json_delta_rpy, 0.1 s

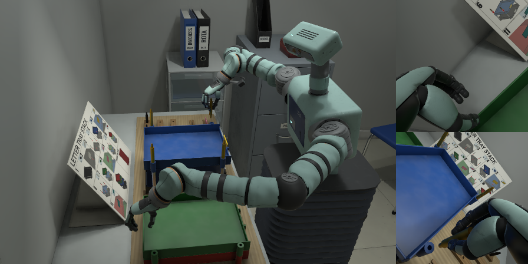R 416 -155 240, 0 0 -100, 97 24 0, 5, tips 13 29 104, 18 47 105, 3 45 105. L 662 371 131, 0 0 -100, -100 -6 0, 28, tips 13 -19 104, 18 -60 105, 4 -59 105. Base. Camera 564 1072 888, -7 -85 -53, -100 6 3

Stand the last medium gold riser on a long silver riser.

{"right": {"position": {"x": -1.8, "y": 1.9, "z": -5.7}, "grip": 0.00, "thumb": {"thumb_x": 0.9, "thumb_y": -1.0, "thumb_z": 0.0}, "index": {"index_x": -0.1, "index_y": 1.1, "index_z": 0.8}, "middle": {"middle_x": 0.6, "middle_y": 1.3, "middle_z": 0.5}}}
